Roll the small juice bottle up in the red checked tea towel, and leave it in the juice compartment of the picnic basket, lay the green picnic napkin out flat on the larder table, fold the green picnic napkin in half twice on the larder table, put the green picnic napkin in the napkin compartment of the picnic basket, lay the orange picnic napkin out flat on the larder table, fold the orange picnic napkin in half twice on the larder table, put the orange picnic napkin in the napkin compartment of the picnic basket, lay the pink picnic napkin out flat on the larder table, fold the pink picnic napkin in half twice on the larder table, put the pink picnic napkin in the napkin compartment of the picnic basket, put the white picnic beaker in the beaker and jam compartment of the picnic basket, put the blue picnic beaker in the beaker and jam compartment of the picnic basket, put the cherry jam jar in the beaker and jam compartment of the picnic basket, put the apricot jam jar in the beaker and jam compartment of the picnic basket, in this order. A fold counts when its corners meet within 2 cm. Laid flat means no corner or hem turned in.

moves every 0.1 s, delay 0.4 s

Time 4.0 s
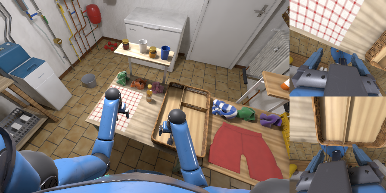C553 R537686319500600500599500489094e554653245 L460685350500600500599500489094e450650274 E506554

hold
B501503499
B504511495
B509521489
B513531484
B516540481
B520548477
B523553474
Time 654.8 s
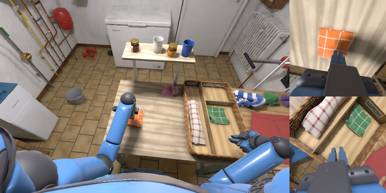C553 R619672307490591541573479565012e562652247 L481689349501600506489506401004e454651273 E506554

L509505491
L508508492499500500500
L505511494
L503513496
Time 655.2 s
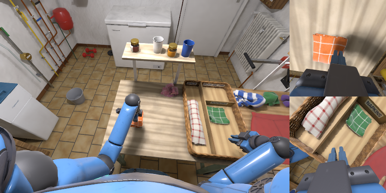C553 R619672307490591541573479565012e562652247 L486690344500600501489501401004e455651272 E506554

L502514499
L500514500
L497510501
L495506501
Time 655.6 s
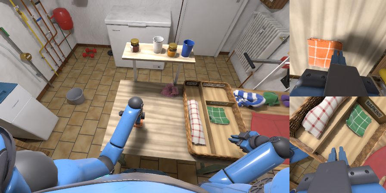C553 R619672307490591541573479565012e562652247 L490693341500600500489500401004e455651271 E506554

L493503501
L491501501
L494500500
hold
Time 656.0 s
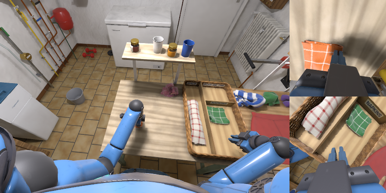C553 R619672307490591541573479565012e562652247 L489700341500600500489500401004e454651269 E506554

hold
L500499500
L500500500
L499503500
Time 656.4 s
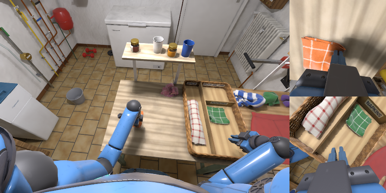C553 R619672307490591541573479565012e562652247 L487700341500600500489500401004e454651269 E506554

L499505500
L500504500
L500502500
L500502500
L500502500
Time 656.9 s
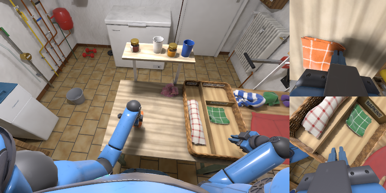C553 R619672307490591541573479565012e562652247 L486701341500600500489500401004e454651269 E506554

L500502500
hold
hold
hold
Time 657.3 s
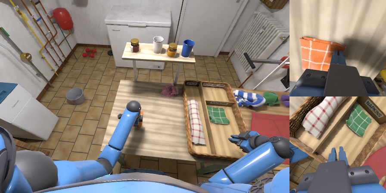C553 R619672307490591541573479565012e562652247 L486702341500600500489500401004e453651269 E506554

L500501500
L500497500
L500493500
L499487501
L498482501
L497481502501500500500
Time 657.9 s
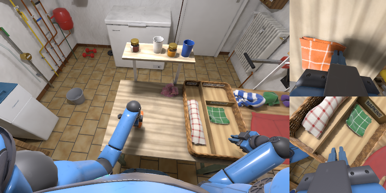C553 R619672307490591541573479565012e562652247 L486702341500600500489500401004e453651269 E506554

L495483505502500500500
L490487510503500500500
L486490515504500500500
L484492517505500500500
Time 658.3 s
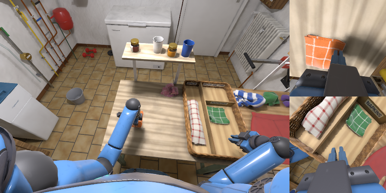C553 R619672307490591541573479565012e562652247 L486694342500600501489501401004e454651269 E506554

L484495517505500500500
L485496516504500499500
L486496515504500499500
L489497512504500500500
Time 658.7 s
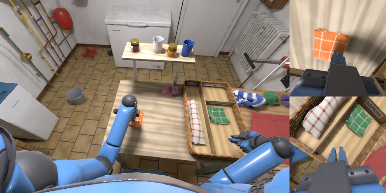C553 R619672307490591541573479565012e562652247 L481690347501600506489506401004e453651270 E506554

L493497508
L496498505
L498499502501500500500
hold
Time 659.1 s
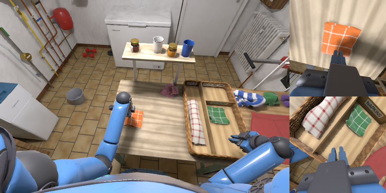C553 R619672307490591541573479565012e562652247 L475688354502599512489512401004e452651272 E506554

hold
L500500500500500500540
L500500500500500500540
L500500500500500500540
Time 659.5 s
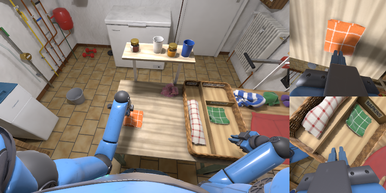C553 R619672307490591541573479565012e562652247 L473688356502599514489514402004e452651273 E506554

L500500500500500500540
L500500500500500500540
L500500499500500500535
hold
hold
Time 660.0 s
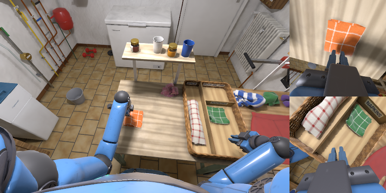C553 R619672307490591541573479565012e562652247 L473688356502599514489514402030e452651273 E506554

L500499500
hold
hold
hold
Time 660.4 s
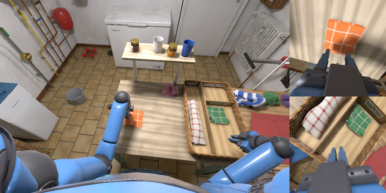C553 R619672307490591541573479565012e562652247 L473688356502599514489514402058e452651273 E506554

L500500500500500500493
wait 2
L500500500500500500504
L500500500500500500504
L500500500500500500504
hold
L500499500500500500504
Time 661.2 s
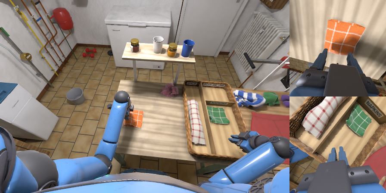C553 R619672307490591541573479565012e562652247 L473688356502599514489514402060e452651273 E506554

hold
L500500500500500500493
hold
hold
hold
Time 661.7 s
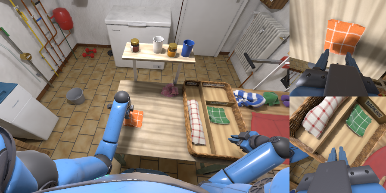C553 R619672307490591541573479565012e562652247 L473688356502599514489514402052e452651273 E506554

L500499500500500500493
hold
L500500500500500500493
hold
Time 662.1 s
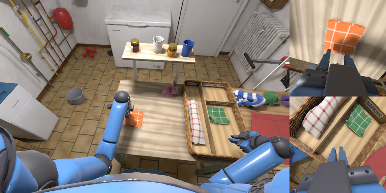C553 R619672307490591541573479565012e562652247 L473688356502599514489514402045e452651273 E506554

L500500499500500500493
hold
L500500500500500500493
hold
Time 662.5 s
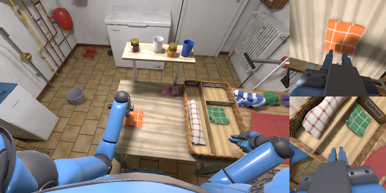C553 R619672307490591541573479565012e562652247 L473688356502599514489514402031e452651273 E506554

hold
hold
hold
L500501500499500500500
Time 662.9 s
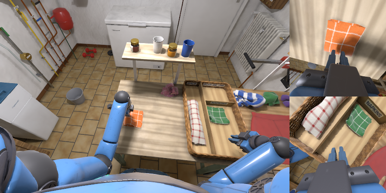C553 R619672307490591541573479565012e562652247 L473688356502599514489514402017e452651273 E506554

L500503500498500500503
L501506500496500500500
L501509500494500501500
L500511500493500501500
L500511500494500501497
L500511500496500500500
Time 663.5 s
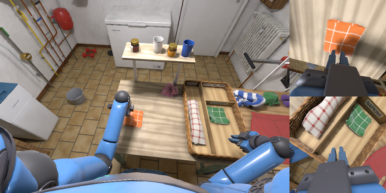C553 R619672307490591541573479565012e562652247 L473689356502599511489512401017e452650275 E506554

L500512500497500500500
L500512500
L500511500
L500509500
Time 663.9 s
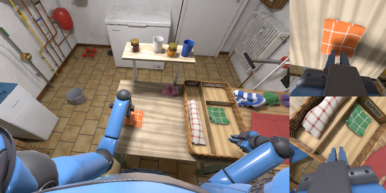C553 R619672307490591541573479565012e562652247 L473693356500600503489503401020e453649278 E506554

L500507500
L500504500
L500502500
hold
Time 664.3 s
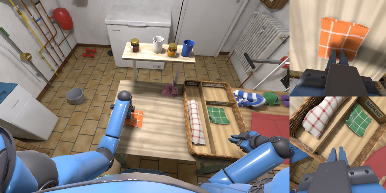C553 R619672307490591541573479565012e562652247 L473699356500600500489500401015e453649279 E506554

hold
hold
L500501500
L500503500
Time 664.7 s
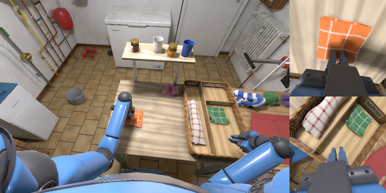C553 R619672307490591541573479565012e562652247 L473701356500600500489500401015e453649278 E506554

L500504500
L500503500
L500502500
hold
hold
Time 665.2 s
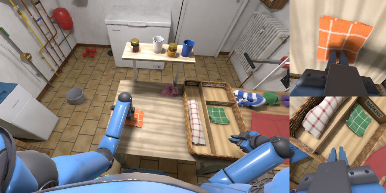C553 R619672307490591541573479565012e562652247 L473701356500600500489500401015e453649278 E506554

hold
L499502499
L497502498
L495501497
L492501498499500500500
L488502500
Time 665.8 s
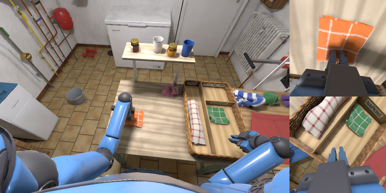C553 R619672307490591541573479565012e562652247 L474702356500600500489500401015e453649279 E506554

L485502501
L483501501
L481502501
L479502502
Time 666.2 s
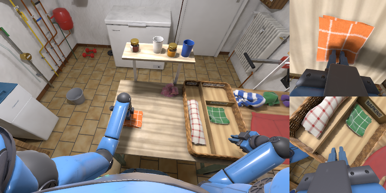C553 R619672307490591541573479565012e562652247 L471702356500600500489500401015e452649278 E506554

L477501502
L477502501
L477502501
L477501502
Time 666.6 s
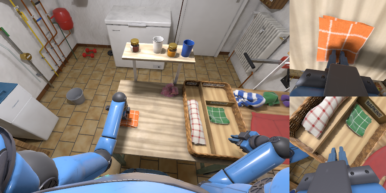C553 R619672307490591541573479565012e562652247 L465702356501600500489500401015e451650278 E506554

L478501502
L480502501
L482502501
L485501501
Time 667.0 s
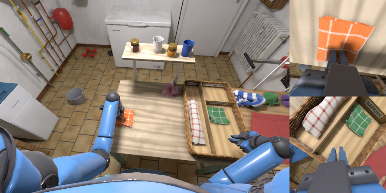C553 R619672307490591541573479565012e562652247 L454702358501600500489500401015e448650278 E506554

L487501501
L490502501
L493502500
L496501500
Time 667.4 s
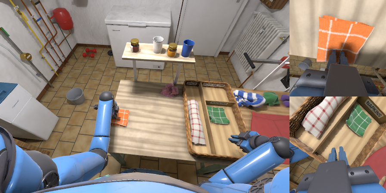C553 R619672307490591541573479565012e562652247 L446702358501600500489500401015e447649278 E506554

hold
hold
hold
L500501500500500500527
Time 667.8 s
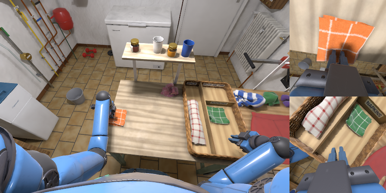C553 R619672307490591541573479565012e562652247 L442702359501600500489500401015e446649279 E506554

L500499500
L499494500502499500500
L498489500503499499500
L498484501504499498500
L497482501504497496500
L496485501503494493500
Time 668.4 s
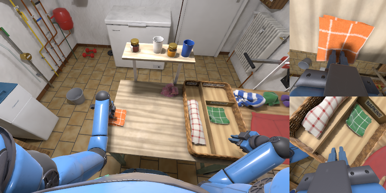C553 R619672307490591541573479565012e562652247 L442702359500600500489500401020e446649279 E506554

L495490501502493490500
L494493500502491488500
L493495500501490487500
L493495500501490486500
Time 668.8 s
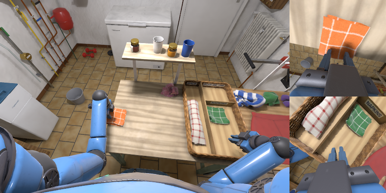C553 R619672307490591541573479565012e562652247 L441695359505600506494506400042e445650277 E506554

L492495500501489486500
L492495500501489486500
L492495500501490486500
L492495500500490486500
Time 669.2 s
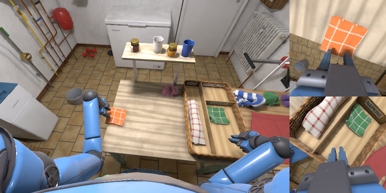C553 R619672307490591541573479565012e562652247 L438692359520597510507508401042e443650276 E506554

L492495500500490487500
L493497500498490488500
L495499499495490488500
L496500499493491488500
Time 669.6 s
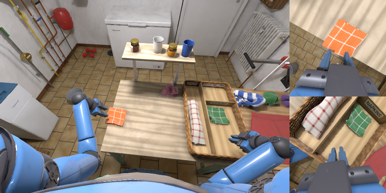C553 R619672307490591541573479565012e562652247 L435690359539591516525506403042e439650276 E506554

L496502499491492489500
L496503500490493490500
L497503500490493490500
L497502500489492490500
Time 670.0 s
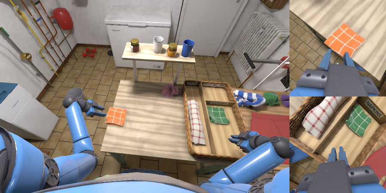C553 R619672307490591541573479565012e562652247 L432688359553582520540496408042e436649277 E506554

L497503499489492489500
L497503499489492489500
L496503500489492490500
L496502500489493490500
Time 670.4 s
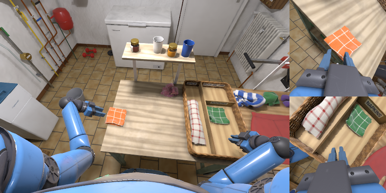C553 R619672307490591541573479565012e562652247 L430690359565574514549473417042e431647282 E506554

L496502500489493489500
L497503500489492489500
L497502500489492489500
L496502500489492490500
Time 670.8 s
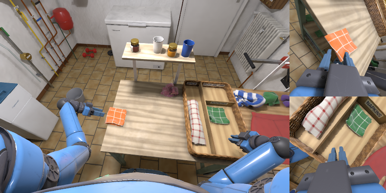C553 R619672307490591541573479565012e562652247 L429691359574566511552454428042e428645285 E506554

L496503500489492490500
L498505501488492491500
L499506500487492492500
L500507500487491493500
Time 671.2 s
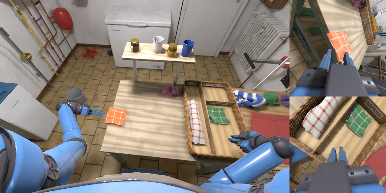C553 R619672307490591541573479565012e562652247 L427692359583554510550433444042e423642289 E506554

L501509499487491494500
L501508499487492494500
L501508499488493494500
L501507499490494495500
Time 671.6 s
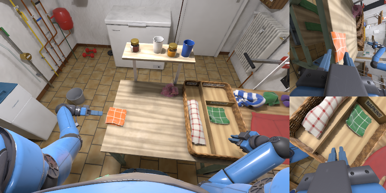C553 R619672307490591541573479565012e562652247 L426694359589544511545418464042e419639293 E506554

L501505500493495497500
L501503500496497499500
hold
hold
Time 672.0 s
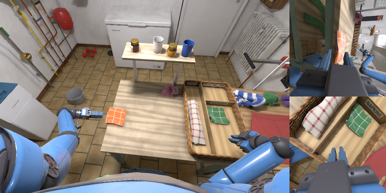C553 R619672307490591541573479565012e562652247 L426698359591538515540409487042e416637295 E506554

L500500500500500500496
hold
L501500500
L504500500
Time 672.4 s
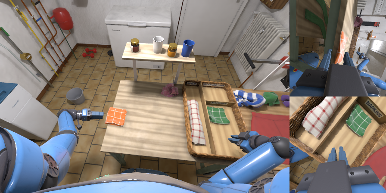C553 R619672307490591541573479565012e562652247 L427700359592536516538407496042e415636296 E506554

L507501500
L509502500
L510502501
L512502501
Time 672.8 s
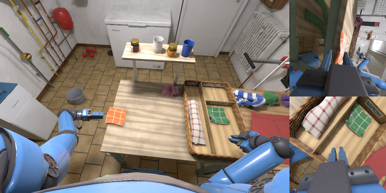C553 R619672307490591541573479565012e562652247 L427700359592536516537407496038e416637295 E506554

L513502501
L513501501
L512500500
L510500500
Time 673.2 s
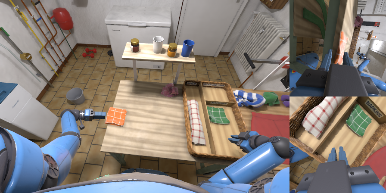C553 R619672307490591541573479565012e562652247 L432701359592536516538407496038e419639294 E506554

L507500499
L504500499
hold
hold
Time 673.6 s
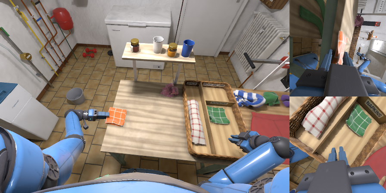C553 R619672307490591541573479565012e562652247 L437701359592537516538407496038e422641292 E506554

hold
L500499500500500499493
L500498500
hold
L499498500500500500504
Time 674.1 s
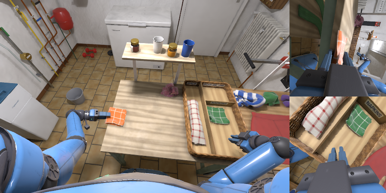C553 R619672307490591541573479565012e562652247 L438701359592536516538407496038e423642291 E506554

L499498500500500500504
L499499500500500500493
hold
hold
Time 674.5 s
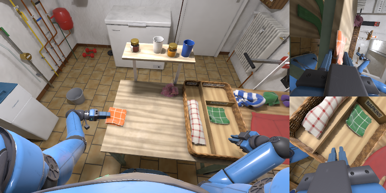C553 R619672307490591541573479565012e562652247 L438701359592536516537407496031e423641291 E506554

L500499500500500500493
hold
L500500499500500500493
hold
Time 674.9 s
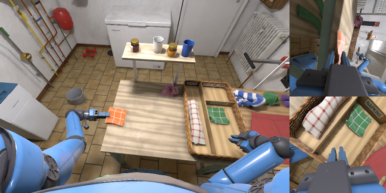C553 R619672307490591541573479565012e562652247 L438701359592536516537407496024e423641291 E506554

L500500500500500500497
hold
L500499500500500500497
hold
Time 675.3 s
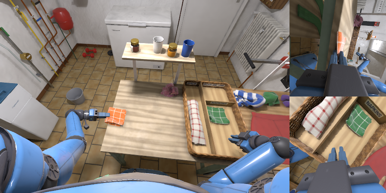C553 R619672307490591541573479565012e562652247 L438700359592536516537407496009e423642291 E506554

hold
L500500500500500500504
hold
hold
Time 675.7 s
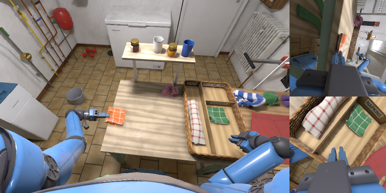C553 R619672307490591541573479565012e562652247 L438700359592536516537407496003e423642291 E506554

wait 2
L499499500500500501500
L499498500500500502500
L499496500500500503500
L498494500500500505500
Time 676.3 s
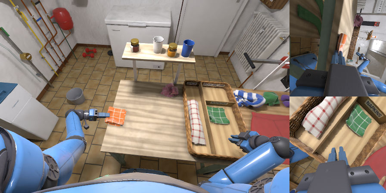C553 R619672307490591541573479565012e562652247 L438700359592536516537407496003e423642291 E506554

L497493499501500506500
L498491499501500508500
L498491499501500510500
L498490500501500511500
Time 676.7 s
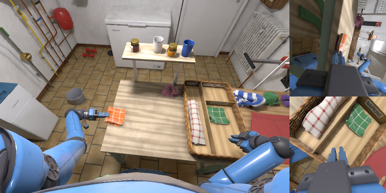C553 R619672307490591541573479565012e562652247 L437699359590539516541409496003e425643288 E506554

L499490500501500512500
L500490500501500512500
L500491500501500511500
L499493500501500509500
